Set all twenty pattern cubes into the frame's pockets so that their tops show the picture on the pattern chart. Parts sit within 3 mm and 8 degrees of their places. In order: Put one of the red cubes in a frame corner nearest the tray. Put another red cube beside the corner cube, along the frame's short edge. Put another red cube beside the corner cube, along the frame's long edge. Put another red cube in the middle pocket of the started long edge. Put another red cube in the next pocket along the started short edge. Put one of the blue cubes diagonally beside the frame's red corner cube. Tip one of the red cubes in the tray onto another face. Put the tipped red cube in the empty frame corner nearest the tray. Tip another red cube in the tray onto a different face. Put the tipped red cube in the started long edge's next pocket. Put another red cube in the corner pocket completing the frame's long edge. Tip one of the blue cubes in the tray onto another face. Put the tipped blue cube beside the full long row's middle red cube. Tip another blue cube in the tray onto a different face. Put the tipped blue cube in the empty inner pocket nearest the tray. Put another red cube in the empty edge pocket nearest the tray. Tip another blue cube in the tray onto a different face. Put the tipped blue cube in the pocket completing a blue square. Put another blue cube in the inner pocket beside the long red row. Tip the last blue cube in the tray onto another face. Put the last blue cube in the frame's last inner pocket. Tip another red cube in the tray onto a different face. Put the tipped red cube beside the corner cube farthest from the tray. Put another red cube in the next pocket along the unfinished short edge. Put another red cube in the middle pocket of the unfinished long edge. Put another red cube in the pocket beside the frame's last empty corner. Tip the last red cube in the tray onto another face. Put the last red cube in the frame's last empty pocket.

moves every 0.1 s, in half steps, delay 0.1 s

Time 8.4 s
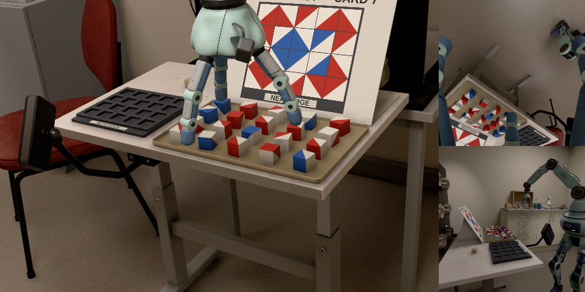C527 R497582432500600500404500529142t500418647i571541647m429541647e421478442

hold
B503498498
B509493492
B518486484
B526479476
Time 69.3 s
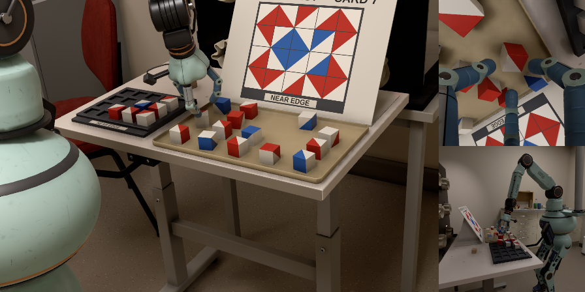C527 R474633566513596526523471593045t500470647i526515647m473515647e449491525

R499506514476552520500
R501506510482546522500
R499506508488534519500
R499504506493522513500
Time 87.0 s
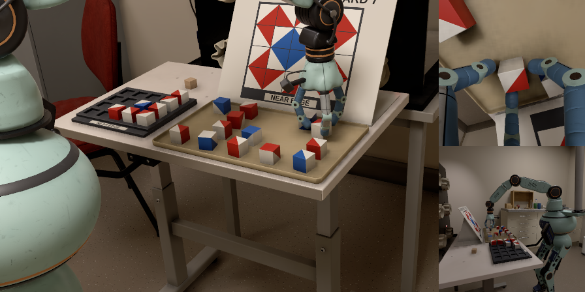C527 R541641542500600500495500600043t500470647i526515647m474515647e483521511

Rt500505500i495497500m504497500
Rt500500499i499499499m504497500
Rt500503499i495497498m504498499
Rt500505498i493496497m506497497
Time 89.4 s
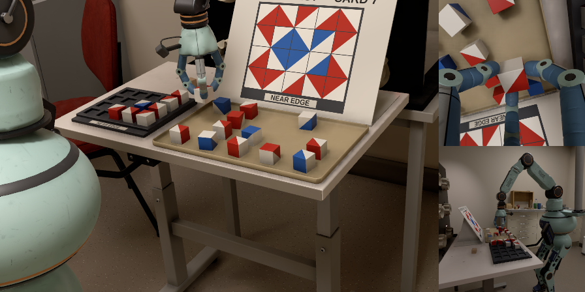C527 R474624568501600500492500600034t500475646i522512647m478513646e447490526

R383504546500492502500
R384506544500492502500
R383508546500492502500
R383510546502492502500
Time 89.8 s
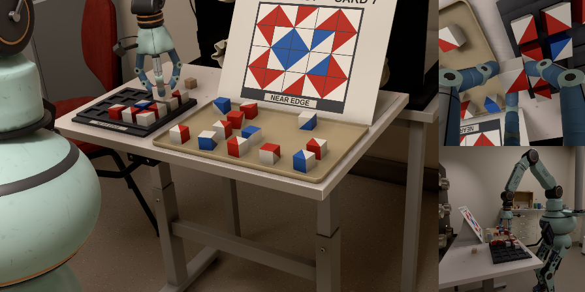C527 R449625577501600499487501599034t500475646i522512647m478513646e434489532

R383512546502494502500
R390512542500494500500
R404514538
R429516528502498502500
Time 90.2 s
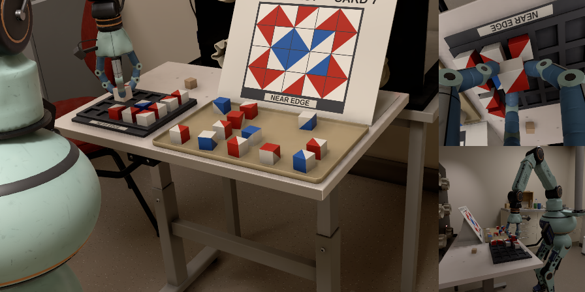C527 R424627587501600499482501598034t500475646i522512647m478513646e421492538

R452518518502498502500
R473512510
R490506503
hold
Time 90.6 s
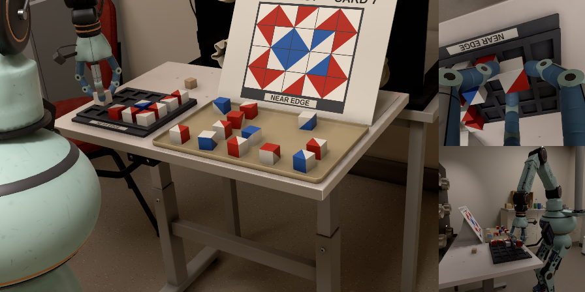C527 R412631591501600500480501598034t500475646i522512647m478513646e414496542

hold
hold
R502516500498500502500
R502530500498502504500m504496498
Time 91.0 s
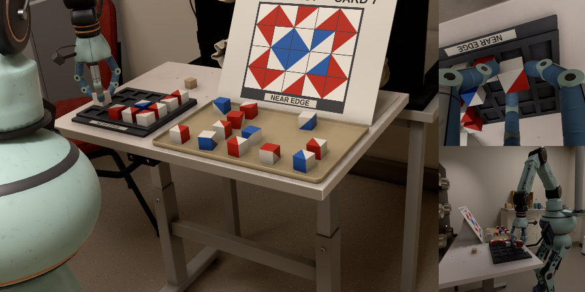C527 R412631591500600500480500598034t500475646i522512647m478513646e414496542

R502530500
R500524500
R500518500
R500514500
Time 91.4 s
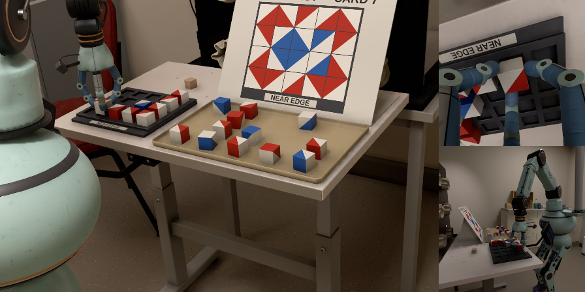C527 R412637591499600499481501598034t500474646i521512647m478512646e415501545

R500512500
R500510500
hold
hold
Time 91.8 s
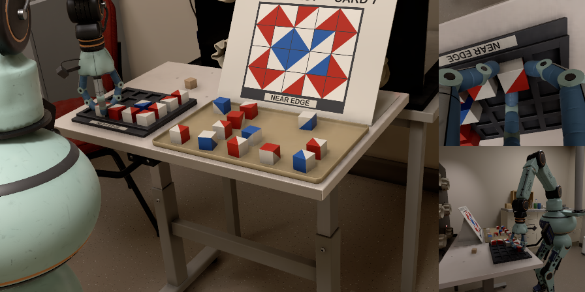C527 R412640591499600499481501598034t500474646i522512647m478512646e415503546

hold
R500500502t500504499i496498499m503497499
R500500504t500501500i499499500m501499500
Rt500499500i501500500m499501500
Rt500497500i503502500m497502500
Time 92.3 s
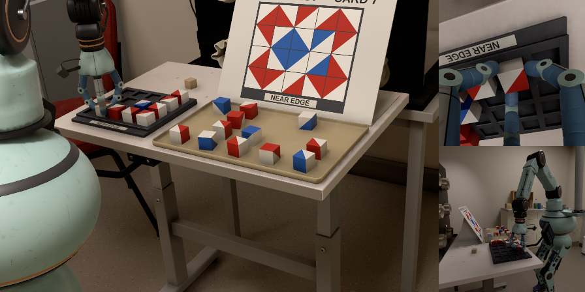C527 R412640592499600499481501598035t500474647i522512647m478512646e415503546

Rt500497500i503502500m497502500
Rm498501500
R500496500i502501500
R500476500t500499500i502501500m499501500
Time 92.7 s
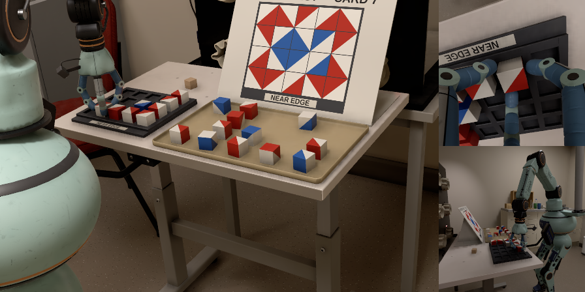C527 R412640592499600499481501598042t500471647i525514647m475514646e415503546

R502456498
R513458489
R528474476
R550484460498498500500
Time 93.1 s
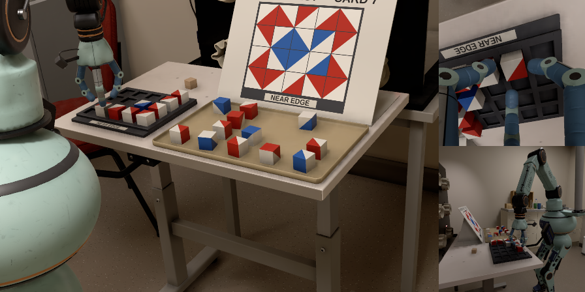C527 R413633591499600499481501598044t500470647i526515647m474515646e416498543

R567488446
R580492433500498498500
R587496427500498498500
R591498426
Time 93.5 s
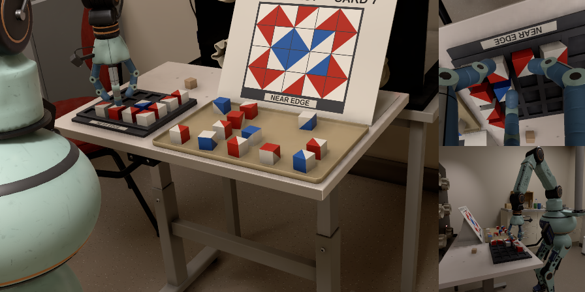C527 R427630580499600499480501598044t500470647i527515647m474515646e423492537

R591502426
R591508424500500498500
R589512426500502498500
R578514435
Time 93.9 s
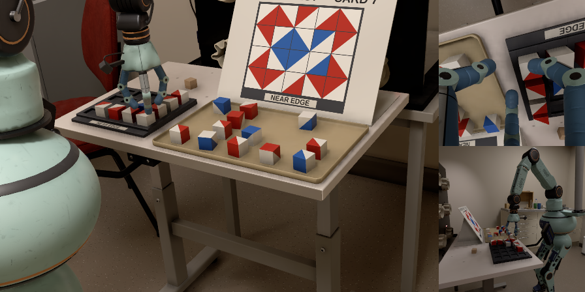C527 R446631564499600500479500598044t500470647i527515647m474515646e436488530

R567516446500502498500
R546518462
R530516477500502498500
R513510489
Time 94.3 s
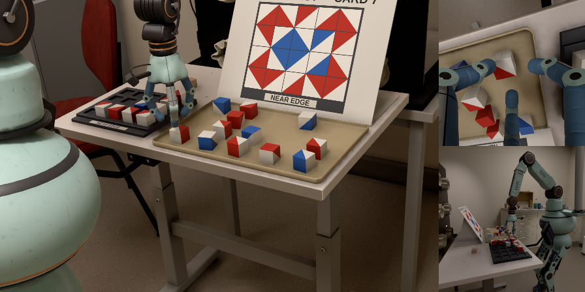C527 R461634552500600500481500598044t500470647i527515647m474515646e446489526

hold
R500500500
hold
R500502500
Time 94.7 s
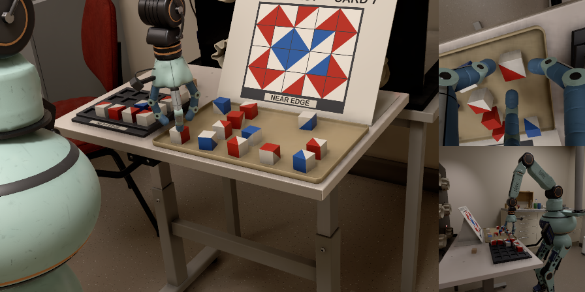C527 R462635550500600500482500598044t500470647i527515647m474515646e447490526

R500514498500498500500
R502524498
R502526498
R500522498
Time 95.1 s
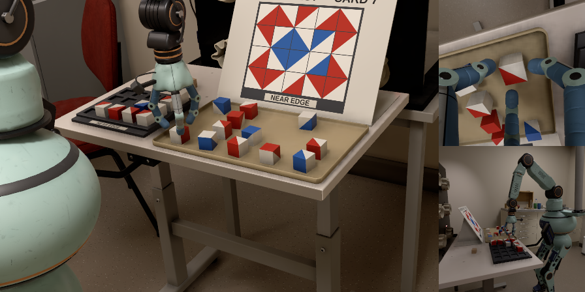C527 R463638550500600500481500598044t500470647i527515647m474515646e448492527

R500512500
R500504500
hold
hold
Rt500506500i495497500m504498501
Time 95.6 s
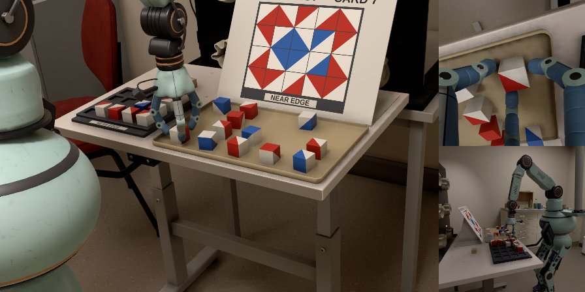C527 R463641550500600500481500598044t500470647i527515647m474515646e449495528

hold
Rt500506500i495497500m504498500
Rt500501500i499499500m505497500
Rt500502499i497498499m503498499
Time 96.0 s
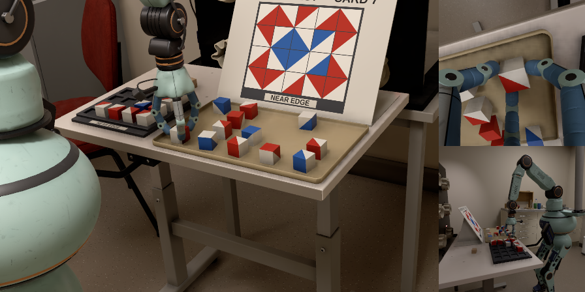C527 R463641550500600500481500598036t500474647i523513647m478513647e449495528

Rt500506498i492496497m507496497
R500490500t500506498i493496497m505497497
R500474500t500505498i494497498m504497498
R492462505500498500500i495497498
R478462516
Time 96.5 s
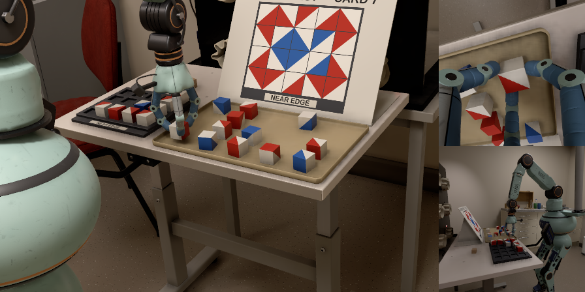C527 R463637550500600500481500598034t500475647i522513647m478513647e448492527

R461468531t500504499
R444470547500498500500
R428472560500496500500
R416476569
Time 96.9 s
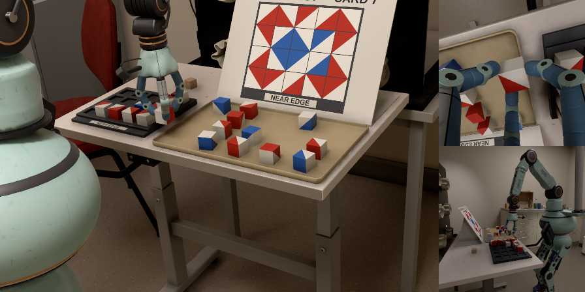C527 R453630558501600500479500598035t500475647i522513647m478513647e441487527

R409480570500498502500
R409484572500498502500
R411490572t500505498i495496498m505497498
R409494572i496496498
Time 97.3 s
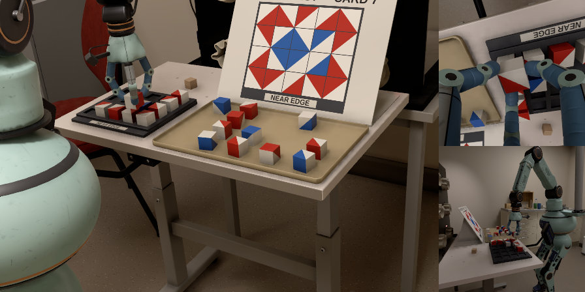C527 R433626573501600500477501597035t500475647i522513647m478513647e428486531

R409500570
R411504570502502500500t500504499m504498499
R418508567502504502500i495496498
R427512558500504502500m505497499
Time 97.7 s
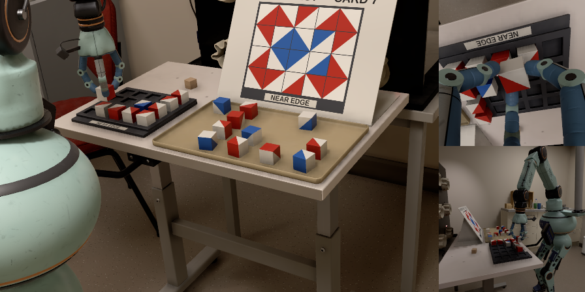C527 R414626589501600500478500598035t500475647i522513647m478513647e417491538

R444518545500504500500t500505498m505497498
R465522529
R480518516502502502500t500506498i494496498m505496498
Rt500505498
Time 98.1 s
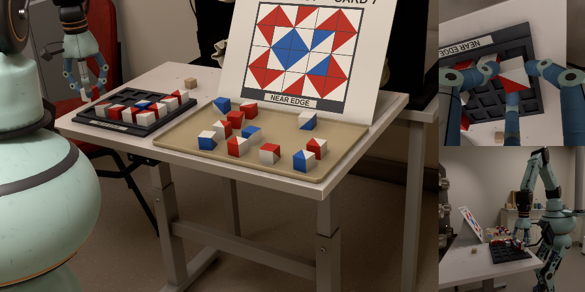C527 R403630597501600499481501598034t500475647i522512647m478513647e409498544

hold
hold
R498516500498504500500
R498530500498508502500
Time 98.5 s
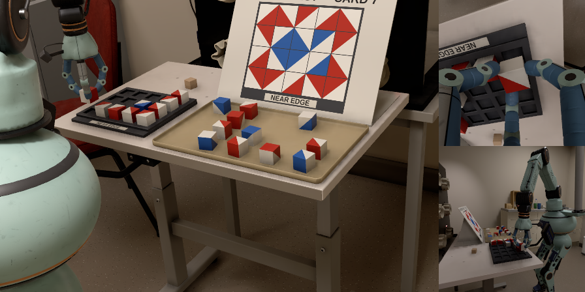C527 R403631598500600500481500598034t500475647i522512647m478513647e409499544

R500532500498506502500
R500524500
R500518500
R500512500
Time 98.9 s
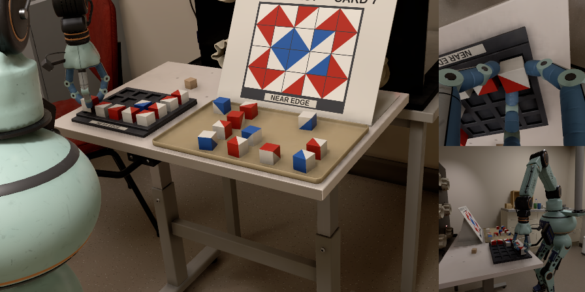C527 R402637598499600498485502599034t500475647i522512647m478513647e409504547

R500510500
R500510500
R500506500
hold
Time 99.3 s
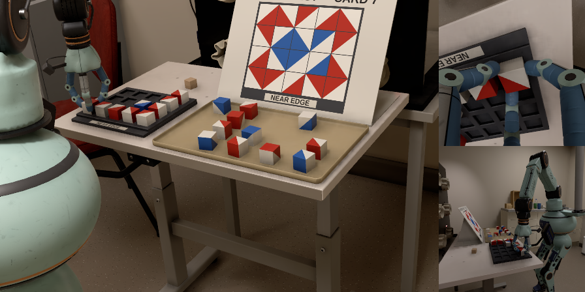C527 R402639598499600498485502599034t500475647i522512647m478513647e409506548

hold
R500500502t500503499i497498499m502498499
R500500504t500501500i499500500m501500500
Rt500498500i502501500m498501500
Rt500496500i504502500m496502500
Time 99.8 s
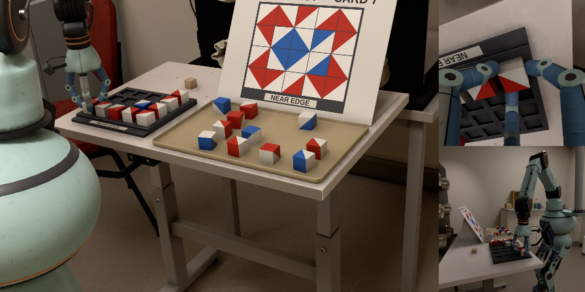C527 R403640598499600498485502599036t500474647i523513647m477513647e409506548

Rt500496500i504502500m496502500
hold
R500496500
R500476500
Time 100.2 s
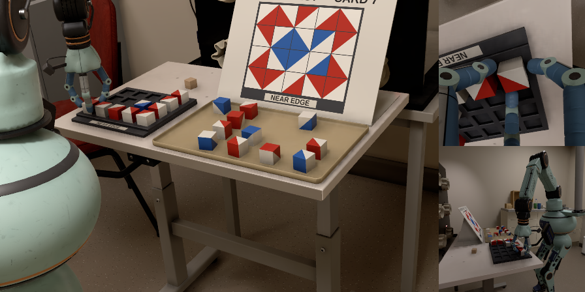C527 R402639598499600498485502599044t500470647i527515647m474515647e409506548

R502458500500502500500
R516460495506512501500
R539472491512524501500
R568480486520542504500
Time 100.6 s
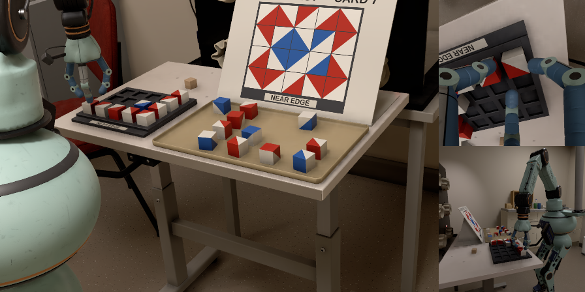C527 R405632598499600502491498600045t500470647i527515647m473515647e410501545

R592484482528558506500
R608488478534568507500
R619490476537576507500
R623494475539576508500
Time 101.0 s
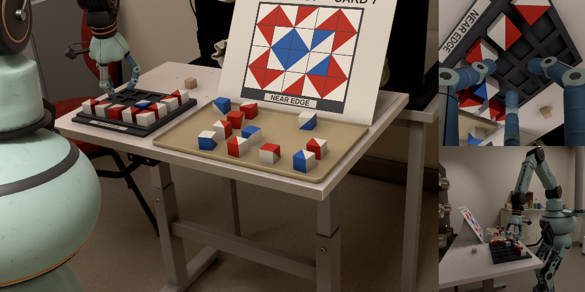C527 R425629594500597524535478591045t500470647i527515647m473515647e421492538

R623498475541576508500
R625500475543572510500
R627504475545572510500
R625508477545570508500
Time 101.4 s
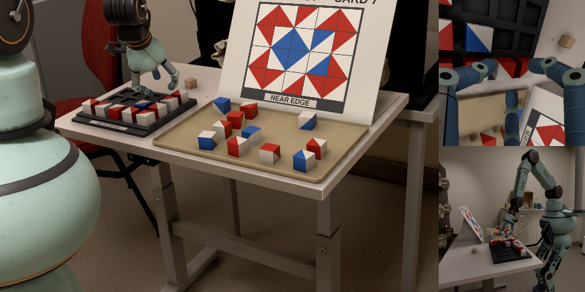C527 R452628590514586549579460548045t500470647i527515647m473515647e434491533

R618512478546566506500
R606516479544556504500
R590518484540544504500
R561518489528530502500
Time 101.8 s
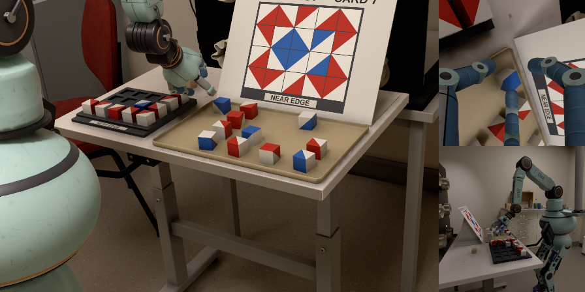C527 R477630586535569563591459495045t500470647i527515647m473515647e447499533

R537518493518518500500
R518512498508510499500
hold
hold
